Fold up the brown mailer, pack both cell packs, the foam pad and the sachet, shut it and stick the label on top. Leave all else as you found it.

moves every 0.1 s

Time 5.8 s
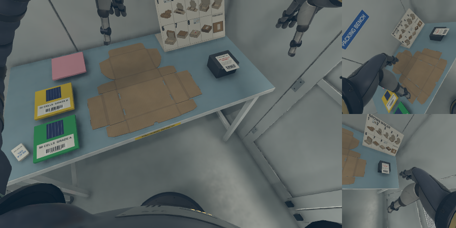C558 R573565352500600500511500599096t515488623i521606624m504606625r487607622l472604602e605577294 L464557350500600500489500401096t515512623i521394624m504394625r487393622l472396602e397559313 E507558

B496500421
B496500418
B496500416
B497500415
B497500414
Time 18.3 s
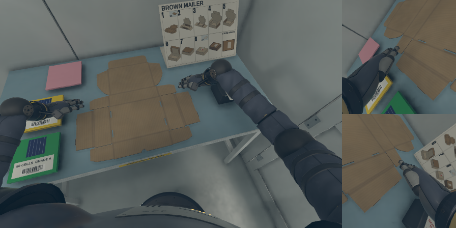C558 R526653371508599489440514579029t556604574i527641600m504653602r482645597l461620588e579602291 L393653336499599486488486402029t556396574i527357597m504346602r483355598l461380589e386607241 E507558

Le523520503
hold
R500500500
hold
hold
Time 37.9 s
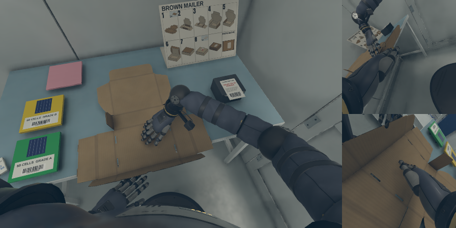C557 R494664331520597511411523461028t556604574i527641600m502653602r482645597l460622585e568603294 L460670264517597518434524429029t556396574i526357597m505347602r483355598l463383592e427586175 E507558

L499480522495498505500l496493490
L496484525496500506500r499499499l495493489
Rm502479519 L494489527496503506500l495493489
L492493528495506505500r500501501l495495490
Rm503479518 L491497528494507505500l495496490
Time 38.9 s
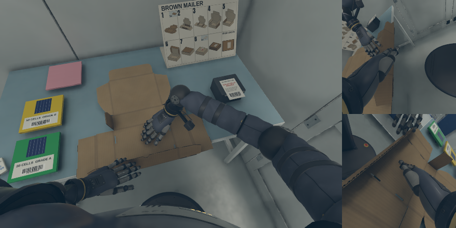C557 R494664331520597511410523462028t556604574i527641600m504653602r482645597l460622585e568603294 L448660274498600500418498443029t556396574i526357597m505347602r485354596l458374579e421599186 E507558

L466499477493508508500
Rm503480518 L464501479494507508500r495501501l501502504
Rm503479518 L464502481494507508500r496501501l501502503
L464502483495507507500l500501502e489486496
Rm503479518 L463502487496508507500e502496497
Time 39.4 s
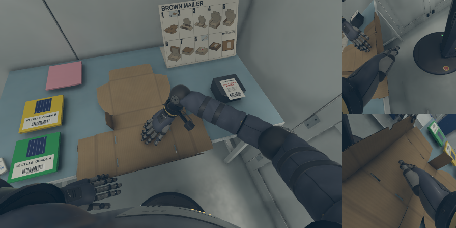C557 R494664331520597511410523462028t556604574i527641600m504653602r482645597l460622585e568603294 L428659261482598492412481458029t556396574i526357597m505347602r480356598l460377585e410589183 E507558

L462503491496509507500e507505499
L461503493497509507500e506508504
L462503495497509506500r501500500l500500499e505510504
L476502497l501501500e503507504
L491502500499502501500r501499500e501504502
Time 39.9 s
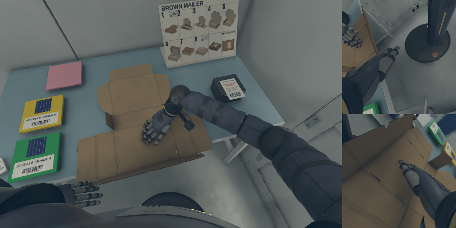C557 R494664331520597511410523462028t556604574i527641600m505653602r482645597l460622585e569603294 L411660258473596491409471471029t556396574i526357597m505347602r481356598l460377585e413592183 E507558

Lr501499499
Lr501500500l500500501
hold
hold
hold
L501500502
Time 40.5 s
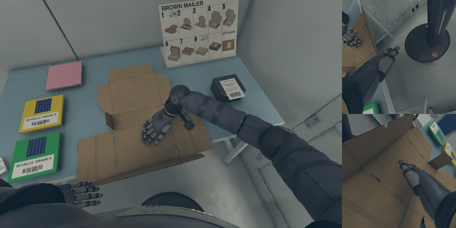C557 R494664331520597511410523462028t556604574i527641600m504653602r482645597l460622585e568603294 L411660258472596492409471471029t556396574i526357597m505347602r482355598l460377585e413592184 E507558

hold
hold
hold
L498501506500501500500e500506504
L497500512500502501500e500513510
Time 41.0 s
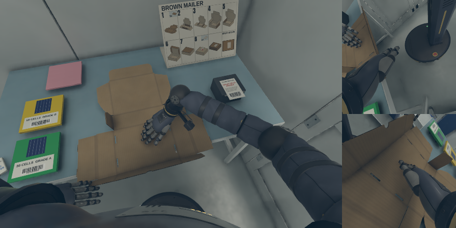C557 R494664331520597511410523462028t556604574i527641600m504653602r482645597l460622585e568603294 L411660260472596492408471472029t556396574i526357597m505347602r483355598l460377585e413593184 E507558

Rm502480518 L500495519r500500499e501520515
L505489525499500500500e497521520
L505486529e488519525
L501484531l501500499e482517528
L499484532r497498498l502500500e476513530
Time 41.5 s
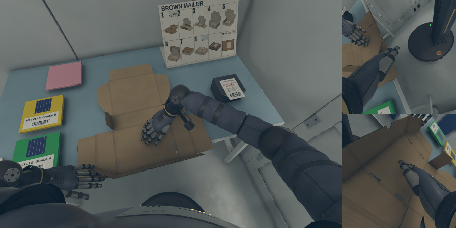C557 R494664331520597511410523462029t556604574i527641600m504654601r482645597l460622585e568603294 L412655271472596491408470473029t556396574i526357597m505347602r485357599l459377584e409603195 E507558

L501485533e475509531
Rm503479519 L508488530r495497497e482510529
L516491526r497499499
L523496523r498499499
Rm502479518 L526500522r500499500
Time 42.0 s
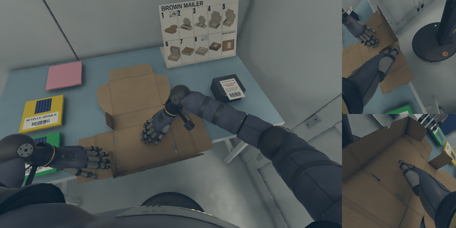C557 R494664331520597511410523462029t556604574i527641600m505654602r482645597l460622585e568603294 L419650287472595491409470473029t556396574i526357597m505348603r480355597l460377585e400609211 E507558

L527504519m499499498r502500500
L527505515r502501501
Rm502480517 L528504504e512511506
L528503492e515507494
L527507484i501499499
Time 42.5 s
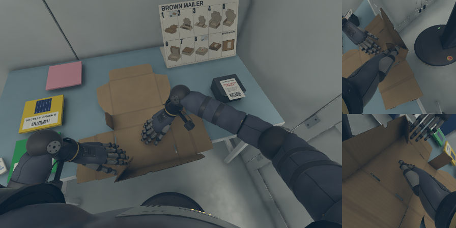C558 R494664331520597511410523462028t556604574i527641600m505654602r482645597l460622585e568603294 L433651288472595491409470473029t556396574i526357597m504347601r482355598l460377585e405615217 E507558

L522509484
L510500502m500500501
L497487521500500499500
L491480526501499496500i501500499
L491480519502498492500i500501500e498504514
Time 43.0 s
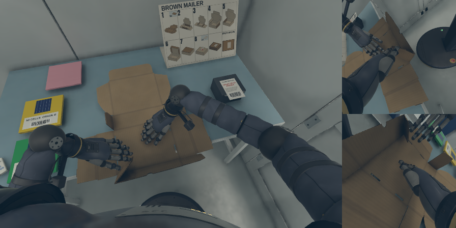C558 R494664331520597511410523462028t556604574i527641600m505654602r482645597l460622585e568603293 L436647293475597493408474471030t556396574i527357597m504347602r482355598l461377585e405617220 E507558

L492481509504496488500e504501497
L491483499505495486500e507497483
L480489487504494488500i500499500e508491469
Rm502479517 L469496479503492491500
L462502472502491494500
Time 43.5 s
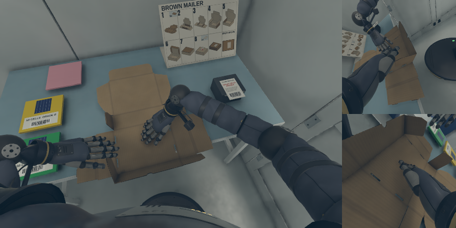C557 R494664331520597511410523462028t556604574i527641600m504653602r482645597l460622585e568603294 L426641288497600499409497460030t556396574i527356596m504347602r482355597l461377585e409614210 E507558

L461506468502491496500
Rm502478518 L467513464503490495500e529481458
Rm502480518 L476521461504488494500e540483460
L485527459505487493500e547484465
L490531459505486493500e545484471
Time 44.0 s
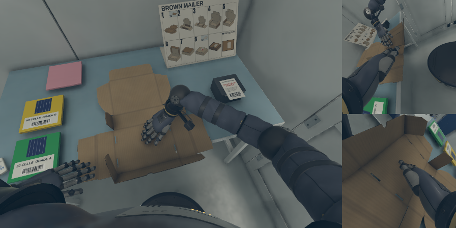C557 R494664331520597511410523462028t556604574i527641600m504654601r482645597l460622585e568603294 L413651268508599507420511442030t556396574i527356597m504347602r482355597l461377585e426604189 E507558

L493533461506486492500e532478474
L495534465506486492500e515474476
L498533475507487492500e507480483
Rm502478519 L503532486509487492500e506490492
L506532493510487492500e505498499
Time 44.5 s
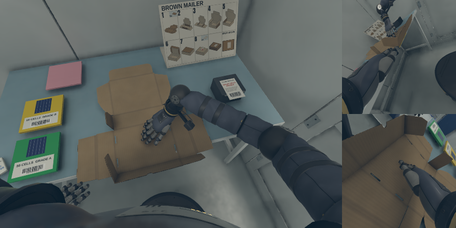C557 R494664331520597511410523462028t556604574i527641600m504653602r482645597l460622585e569603294 L413668254519595525440532427030t556396574i527356597m504347602r482355597l461377585e435594179 E507558

L507533496510488492500e502504503
L507533499509490493500e498508506
L506533502507492495500e494511508
L505533504504495497500e495515512
L504530508502497499500e498518515
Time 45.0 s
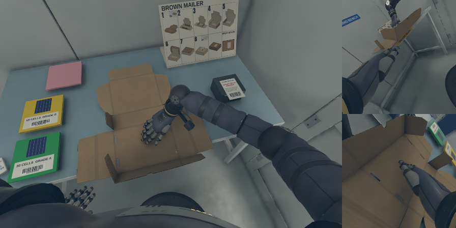C557 R494664331520597511410523462028t556604574i527641600m504653602r482645597l460622585e568603294 L417685255524588540455547424030t556396574i527356597m504347602r482355597l461377585e435599182 E507558

L503519516
L500507524
L499501527
L498501527
L499500517
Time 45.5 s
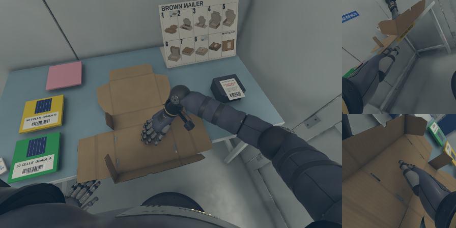C557 R494664331520597511410523462028t556604574i527641600m504653602r482645597l460622585e568603294 L417688267523588541455547424030t556396574i527356597m504347602r483355598l461377585e432606188 E507558

L499500507
hold
hold
L498487503499502500500r498499499
L496474504499505500500
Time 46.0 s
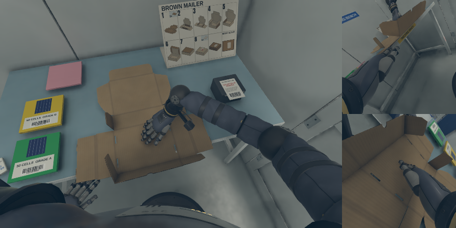C557 R494664331520597511410523462028t556604574i527641600m504653602r482645597l460622585e568603294 L416685267524589540453546425030t556396574i527356597m505347603r484357600l461377585e432605188 E507558

L493469507498510501500
L491470509498514501500m500499498r497497497
L490472510498516501500i500499499r500500499
L492474510497516502500e462487504
L494475511497516503500i499500499r501501500e463486505
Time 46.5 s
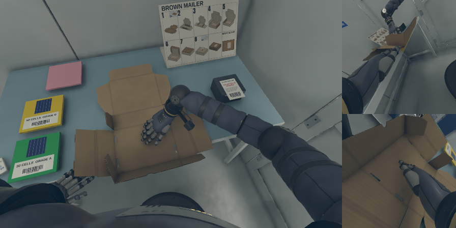C557 R494664331520597511410523462028t556604574i527641600m504653602r482645597l460622585e568603294 L412670271529591529433541438028t556396574i527357598m504348603r482356597l461377585e416598187 E507558

L497475510497516503500i499501500m499499498e467488507
L499475511497515504500i499499498m500498498e475493509
L502475512496515504500i500498498m500498498e481498511
L506475515497515504500m501497497e480498513
L511477517497515505500m501496496e482502515
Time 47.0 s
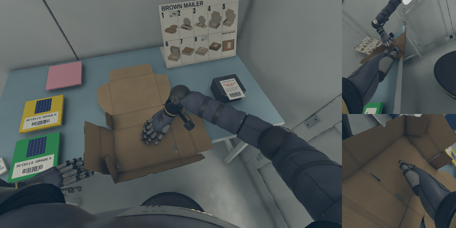C557 R494664331520597511410523462028t556604574i527641600m504653602r482645597l460622585e568603294 L413657276528595515415531457028t556396574i526356596m504350605r482355597l461377585e402594192 E507558

L514478519498514505500e487508518
L513476520498513505500m501496495e483505520
L503466515497509507500m501496495e479495515
L494456509496505510500e486495509
L493454507496503511500m500497498e486494509
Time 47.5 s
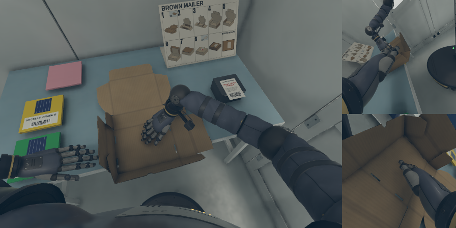C558 R494664331520597511410523462028t556604574i527641600m505653602r482645597l460622585e569603294 L415642283518598506406518471030t556396574i526356596m505345600r482355597l461377585e394595200 E507558

L499458512496502512500m500498498e484499517
L512468522496502514500m500500501e479505533
L524477533495502516500m500502503e469503551
L531486536495502517500m500503503e461493566
L533492535495502516500e461484574
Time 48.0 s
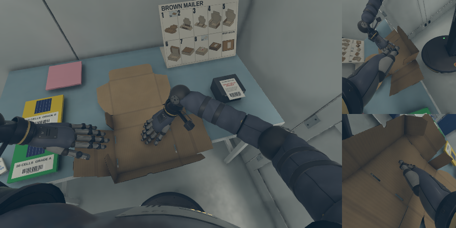C557 R494664331520597511410523462028t556604574i527641600m504653602r482645597l460622585e568603294 L423625296487599497404487475030t556396574i526356596m505346602r482355597l461377585e379593221 E507558

L531502528496501513500e472483569
Rm502479519 L528511523497500511500e484487560
R505510498 L526519519498500509500e497498552
R502499497 L525529517499500506500e509515538
R501487497 L525539515499500503500e520530523
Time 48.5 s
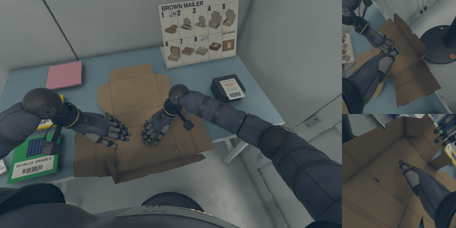C558 R494662330522597511411525462025t556604574i527641600m504648609r482645597l460622585e568603294 L437634306469595492408468476030t556396574i526356596m505347601r482355597l461377585e373590252 E507558

R504476499m503482514 L523546511e524533510
R511471501501502494500m502490507 L521547508e523530501
R528477503501504497500m499510492 L518546505
R544487505500506499500m498517485 L514542503
R552493507500508500500m498516485 L508534501
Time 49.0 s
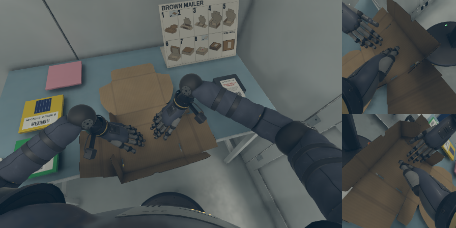C558 R508651331528596510410529468025t556604574i527641600m505647609r482645597l460622585e578598295 L446657310468594491409467476030t556396574i526356596m505347601r482355597l461377585e384605254 E507558

R552494508500508500500 L501527500501500500500
R549494509499508500500m499504496 L496523499
R543496511499508501500m500502498 L494520498m499501502
R530503517500511504500m500501499 L495517497
R516510522501513507500 Lm498507509r500499500
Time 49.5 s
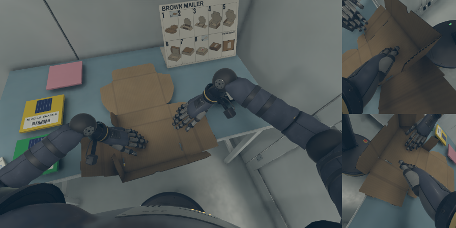C557 R529650338525597505404525484028t556604574i527641600m504653602r482645597l460622585e595596289 L445665311474596495407473475034t556396574i526355595m505340593r482354596l461377585e384606251 E507558

R505514526501514509500 Li501502502m498509511r500499500
R499515527501515510500 Lm498510512r500501502
R496514527501515510500 Lm498510513
R496515527501515510500 Li500502502m497511513r500501501
R497515527501515510500 Lm497511514
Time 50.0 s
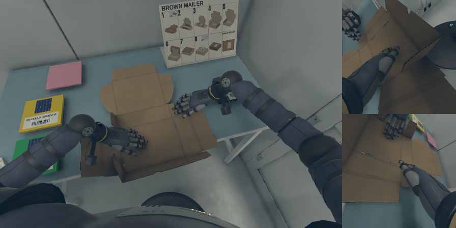C557 R527658352508600502401508512028t556604574i527641600m504653602r482645597l460622585e592600286 L445665311475597495407475475032t556396574i527357597m505342595r482355597l461377585e384605250 E507558

R497516527501515510500 Lm497512514
R496516527502515510500 Li501502502m497510513r500501501
R495516527502515510500 Li501501502m497511513
R496516526502515510500 Lm497512514
R497514524502513509500 Lm497513514
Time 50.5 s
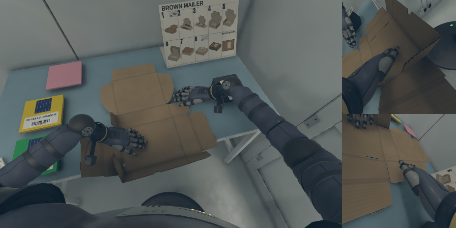C557 R525665365490599504408489538028t556604574i527641600m504653602r482645597l460622585e584605286 L445664311476597496406475475031t556396574i527358598m505343598r482355598l461377585e384605250 E507558

R498509515501508505500 Lm497514515
Li500499499m497513513
L495511498i499499498m497513512
Lm497514513
Lm497513512
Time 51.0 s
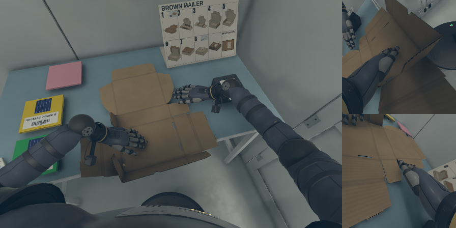C557 R524667367488599506410487542028t556604574i527641600m504653602r482645597l460622585e582606286 L445664311476597496406475475031t556396574i527357597m504343597r482355598l461377585e384605250 E507558

Lm497516515
R500501502 Lm497514514
R499501503 Lm498515515
R499501503 Lm498516515
Lm498516516r500500499
Lm498517517
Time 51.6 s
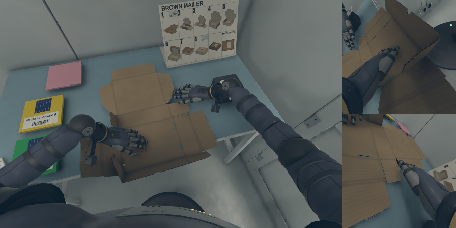C557 R524667368488599506410487542028t556604574i527641600m504653602r482645597l460622585e581606286 L445665310475597495406475476031t556396574i526357597m504343596r482355598l461377585e384605250 E507558

Lm498518518
R504505503500499501500 Lm498518519
R511512507500498501500 Lm498519519r500500501
R507515510500497500500 Lm498519520
R494515510
